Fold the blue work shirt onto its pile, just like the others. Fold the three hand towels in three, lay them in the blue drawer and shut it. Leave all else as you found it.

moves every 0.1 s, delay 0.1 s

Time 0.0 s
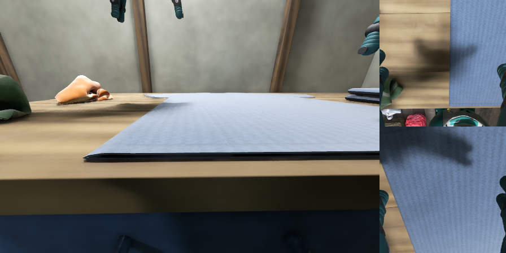C519 R577487292500600500400500506126t500425646i512574647m488574647e633461256 L475459343500600500600500494126t500575645i512426647m488426647e420434305 E503518

hold
R500498500 L500498500
R500493500e500494499 L500493499e500493499
R500487500e500487498 L500487499e500487498
R500482500501500500500e500482498 L500481499501500500500e501481497
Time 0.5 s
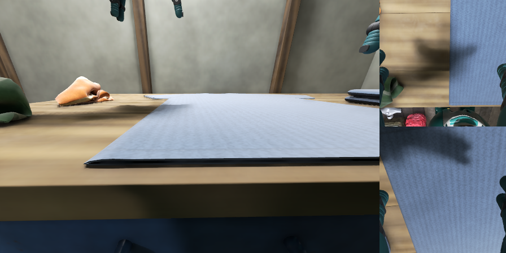C519 R577486292500600500400500506126t500425646i512574647m488574647e633462256 L475458342500600500600500494126t500575645i512426647m488426647e420435304 E503518

R500478500e499480499 L500477500e502478496
R500473500e498477500 L500472500e504474495
R500472499e498477501 L500472500e504475496
R500476499e498478499 L500475499e503477496
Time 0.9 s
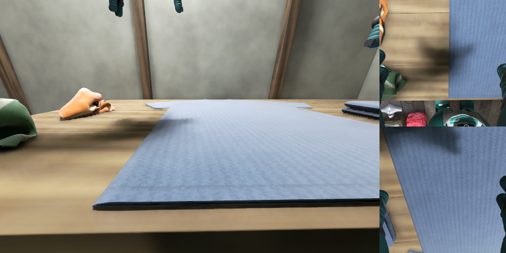C519 R577484291500600501400500506126t500425646i512574647m488574647e632461254 L475456341500600501600500494126t500575645i512426647m488426647e421433302 E503518

R500477500e499477498 L500476499501500500500e502477496
R500477500501500500500e499477498 L500476499e502477495
R500479500e499479497 L500479500e502478495
R500478499e498478497 L500478500e503477494
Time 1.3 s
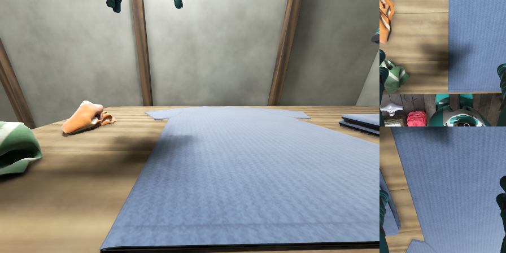C519 R577484290500600502400500506126t500425646i512574647m488574647e632462253 L475455339500600502600500494126t500575645i512426647m488426647e422433299 E503518

R500478500e498477496 L500478499e503476493
R500479500501500500500e498478496 L500479499501500500500e503477493
R500482499e498482496 L500481499e503480493
R500483499e498482495 L500482499e504480493
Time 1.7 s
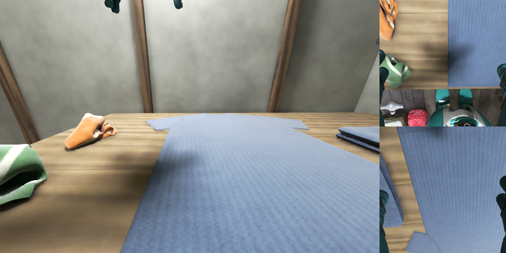C519 R576485288500600503400500506126t500425646i512574647m488574647e631462250 L475456338500600502600500495126t500575645i512426647m488426647e423433294 E503518

R500480500e497479495 L500480500e505477490
R500480500e496479494 L500480500e507477489
R500481500e496480494 L500482500e509477488
R500484500e495482493 L500485501e511479487
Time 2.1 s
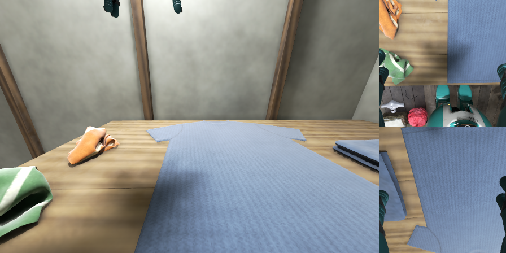C519 R576488287500600503400500505126t500425646i512574647m488574647e630466246 L475459336500600502600500494126t500575645i512426647m488426647e426436289 E503518

R499490500499500500500e494486493 L500492502499500500500e514483486
R500496502498500500500e494490494 L501497503499500500500e514488488
R500503502498500500500e497498498 L500506504498500500500
Re499503501
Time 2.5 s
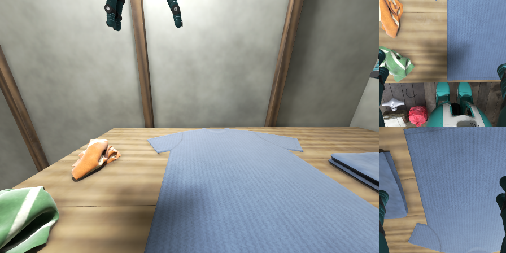C518 R576496287500600500400500506126t500425646i512574647m488574647e627470243 L475467336500600501600500494126t500575645i512426647m488426647e432438283 E503518

L500500502
R500495500
hold
E502501
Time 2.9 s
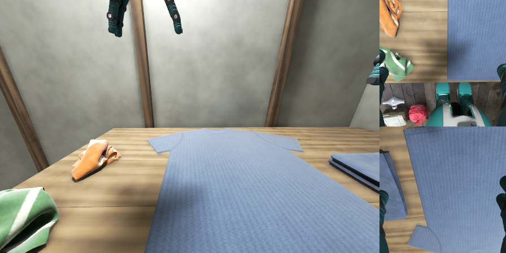C519 R576496287500600500400500506126t500425646i512574647m488574647e627471243 L475468337500600500600500494126t500575645i512426647m488426647e433439283 E503518

E518507
E547518
E581531
E608542
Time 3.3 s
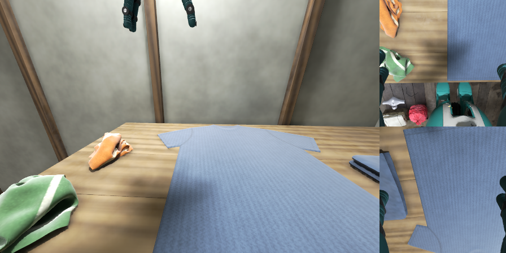C521 R583495278500600500401500517126t500425646i512574647m488574647e628469228 L487467339500600500599500483126t500575645i512426647m488426647e439438290 E509521

E620546
E614544
E591535
E556522
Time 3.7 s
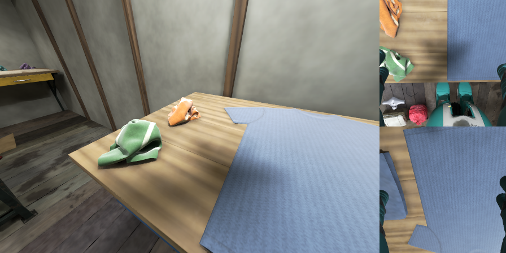C532 R597490233500600500421500562126t500425646i512574647m488574647e614465168 L543462332500600500579500438126t500575645i512426647m488426647e477433312 E538532

hold
hold
hold
hold
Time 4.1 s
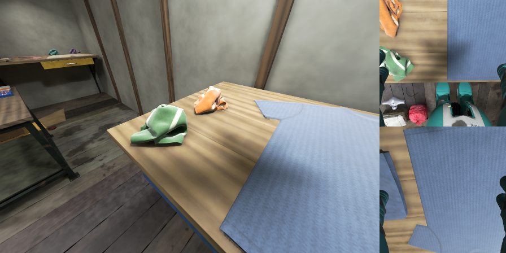C535 R597489219500600500431500572126t500425646i512574647m488574647e604464153 L557461325500600500569500428126t500575645i512426647m488426647e489432314 E546535

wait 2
E499500
E487500
E464500
E434500
E404500
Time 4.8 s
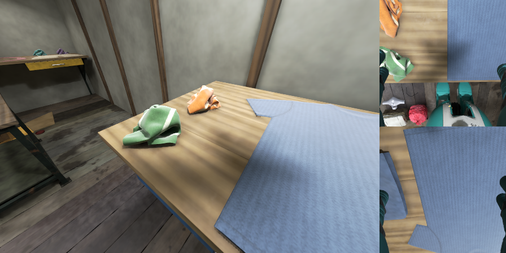C535 R597489225500600500427500568126t500425646i512574647m488574647e608464158 L552461328500600500573500432126t500575645i512426647m488426647e485432314 E543535

E378500
E358500
E344500
E339500
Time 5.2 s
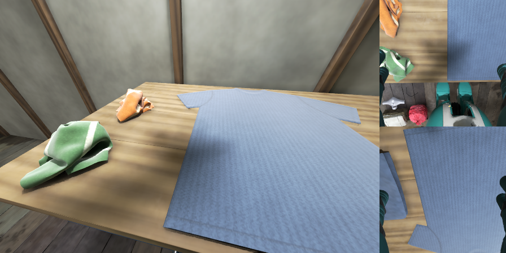C535 R583489278500600500402500518126t500425646i512574647m488574647e628464228 L489461341500600500598500482126t500575645i512426647m488426647e440432292 E510535

E344500
E356500
E375500
E401500
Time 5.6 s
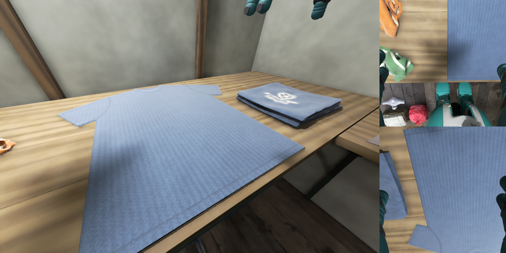C535 R534489320500600500412500453126t500425646i512574647m488574647e600464308 L421461310500600500588500547126t500575645i512426647m488426647e413432242 E472535

E432500
hold
hold
hold
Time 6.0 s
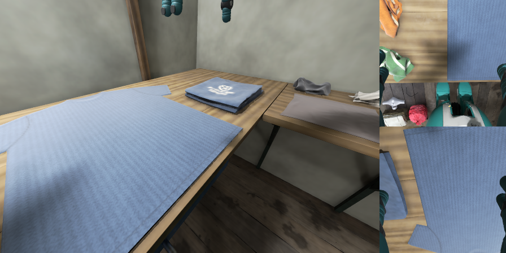C535 R505489326500600500429500430126t500425646i512574647m488574647e572464334 L400461284500600500571500570126t500575645i512426647m488426647e412432216 E455535

hold
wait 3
E505498
E525492
E557481
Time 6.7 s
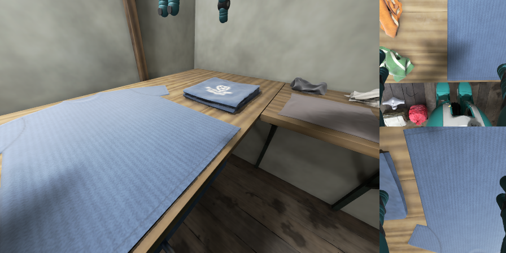C535 R506489325500600500429500430126t500425646i512574647m488574647e572464334 L400461284500600500571500570126t500575645i512426647m488426647e412432216 E455535

E590470
E615462
E624459
E616462
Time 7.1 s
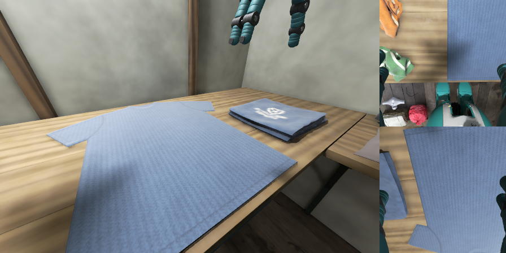C528 R542492315500600500408500462126t500425646i512574647m488574647e607467297 L429464316500600500592500538126t500575645i512426647m488426647e414435249 E477527

E592470
E557482
hold
hold
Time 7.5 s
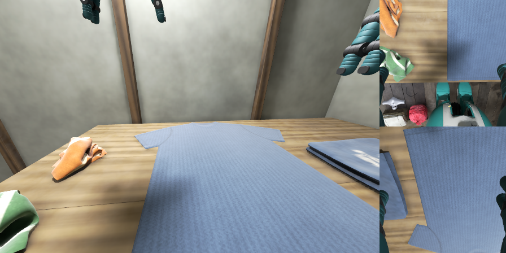C521 R572495292500600500400500499126t500425646i512574647m488574647e625470252 L467467335500600500600500501126t500575645i512426647m488426647e429438278 E499520

hold
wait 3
R500501500 L500501500
R500506501499500500500e501505503 L500507502499500500500e497506505
R500513502498500500500e502512506 L500516503e493514511
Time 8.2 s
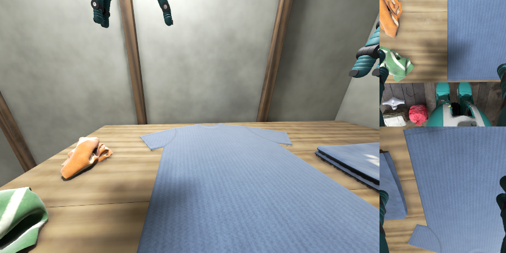C520 R573495291500600500400500501126t500425646i512574647m488574647e626470249 L469467336500600500600500499126t500575645i512426647m488426647e430438280 E500520

R500520502498500500500e504519509 L500524504498500500500e488523516
R500522501e506521508 L500522502499500500500e485525516
R500526500e506525507 L500527500e485531517
R500523499500500500500e505522505 L500522498e487528513
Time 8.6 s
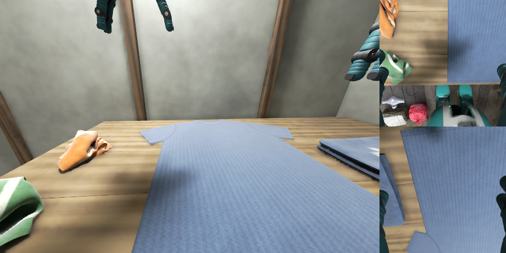C520 R573496292500600497400500501126t500425646i512574647m488574647e627469253 L469470338500600497600500499126t500575645i512426647m488426647e425440286 E500520

R500518499e504518504 L500516498e491522509
R500515499e503517504 L500514499e494518507
R500515500e503517504 L500515500e495516506
R501517500e503518503 L500517499e495518505
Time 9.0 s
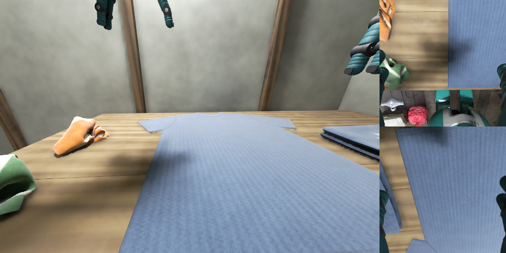C520 R573494292500600498400500501126t500425646i512574647m488574647e629467256 L469467338500600498600500499126t500575645i512426647m488426647e421439292 E500520

R500519499501500500500e502521503 L500518499500500500500e495520505
R500517499e502519503 L500515499e496518504
R500516500e501518503 L500515499e496518503
R500516500e501518503 L500516499501500500500e497518503
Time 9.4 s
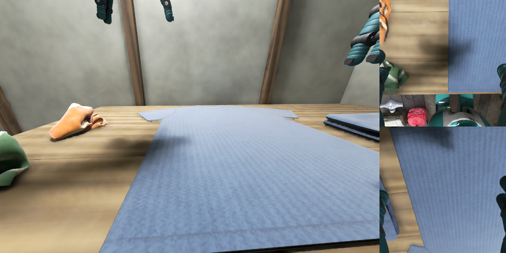C520 R573491294500600499400500501126t500425646i512574647m488574647e630464258 L469463339500600498600500499126t500575645i512426647m488426647e418436295 E500520

R500518500e501518502 L500516499e497518503
R500519499e501520502 L500519499e497520503
R500518500501500500500e501519501 L500517499e498519503
R500517500e501517500 L500516499e498518502
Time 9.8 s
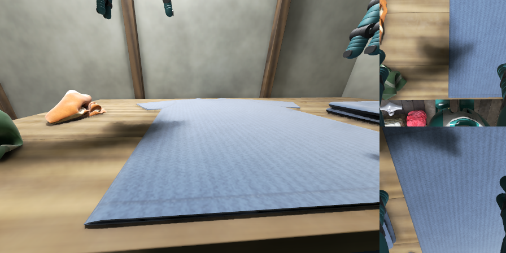C520 R573489295500600499400500501126t500425646i512574647m488574647e631463261 L469461340500600499600500499126t500575645i512426647m488426647e417435298 E500520

R500517500e501518501 L500517499e498518502
R500515500e501517501 L500515500501500500500e499517502
R500511500e500513501 L500510500e500513501
R500505499e500506500 Le500506501
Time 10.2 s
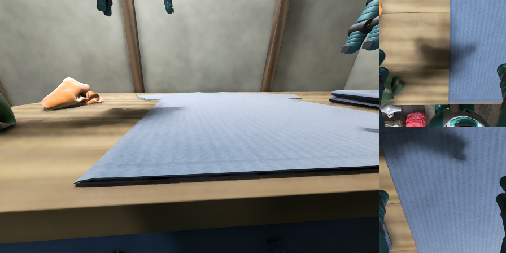C520 R573487296500600500400500501126t500425646i512574647m488574647e631461262 L469459341500600500600500499126t500575645i512426647m488426647e416433300 E500520

R500501499501500500500e500501499 L500500499
hold
hold
R500500501
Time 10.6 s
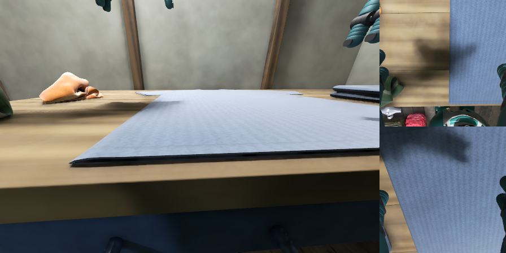C520 R573485296500600501400500501126t500425646i512574647m488574647e631460263 L469457341500600500600500499126t500575645i512426647m488426647e416433301 E500520

hold
E496514
E489542
E480575
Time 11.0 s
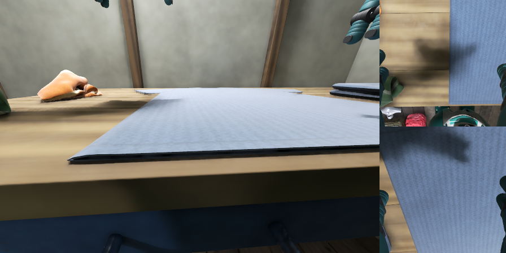C522 R573484297500600501400500500126t500425646i512574647m488574647e631459264 L468456341500600500600500500126t500575645i512426647m488426647e416432300 E500522

E473602
E470613
E472604
E479577
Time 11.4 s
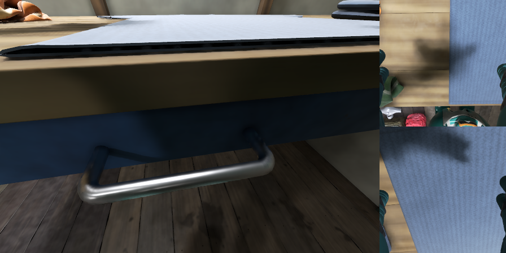C546 R564475308500600501401500489126t500425646i512574647m488574647e626450282 L456447340500600500599500511126t500575645i512426647m488426647e408422293 E493546

hold
hold
hold
hold
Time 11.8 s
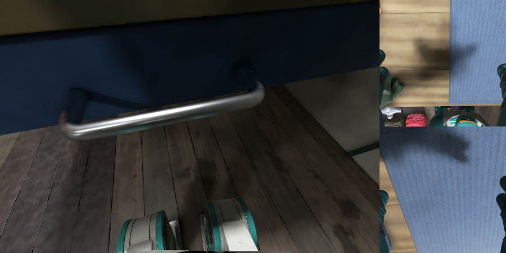C558 R560471314500600501401500483126t500425646i512574647m488574647e623446292 L450443340500600500599500517126t500575645i512426647m488426647e405418291 E490558

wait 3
B500499501
B500496502
B501492505
B501487508
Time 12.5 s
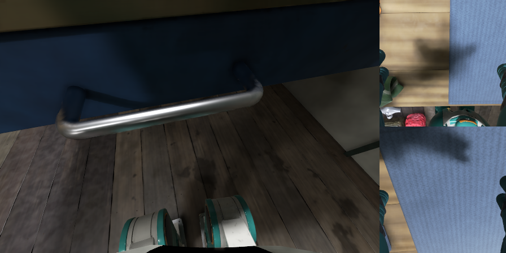C558 R560471314500600501401500483126t500425646i512574647m488574647e623446291 L449443340500600500599500517126t500575645i512426647m488426647e404418291 E490558

B501483512
B501479514
B502475516
B502472518
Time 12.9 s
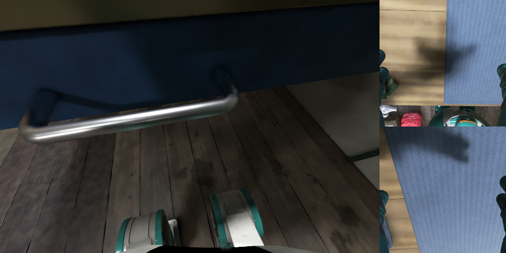C558 R560471314500600501401500483126t500425646i512574647m488574647e622446291 L449443340500600500599500517126t500575645i512426647m488426647e404418292 E490558

B502469521
B502467522
B503465523
B503464524
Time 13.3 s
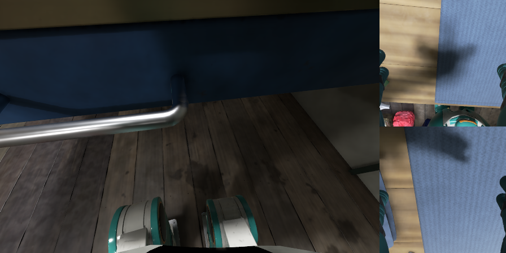C558 R560471314500600501401500483126t500425646i512574647m488574647e622446290 L449443340500600500599500517126t500575645i512426647m488426647e403418292 E490558

B503463524
B503463524
B503463524
B502465523
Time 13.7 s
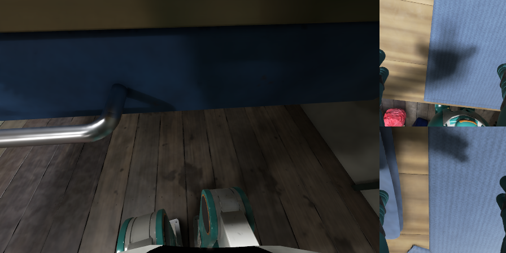C558 R560471314500600501401500483126t500425646i512574647m488574647e621446290 L450443340500600500599500517126t500575645i512426647m488426647e403418292 E490558

B502466522
B503468521
B503471520
B502474517
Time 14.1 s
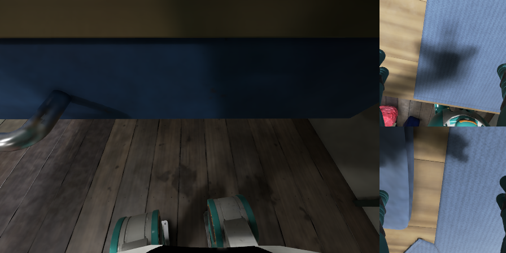C558 R560471314500600501401500483126t500425646i512574647m488574647e622446290 L450443340500600500599500517126t500575645i512426647m488426647e403418292 E490558

B501478514
B501482512
B501486510
B501490507
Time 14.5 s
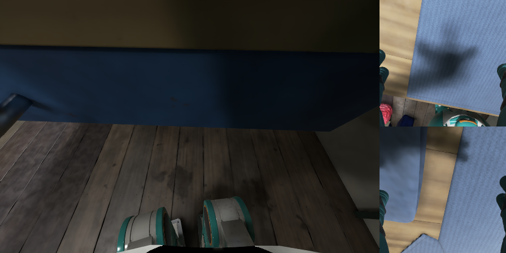C558 R560471314500600501401500483126t500425646i512574647m488574647e622446291 L450443340500600500599500517126t500575645i512426647m488426647e404418291 E490558

L499500500 B500494504
hold
hold
hold
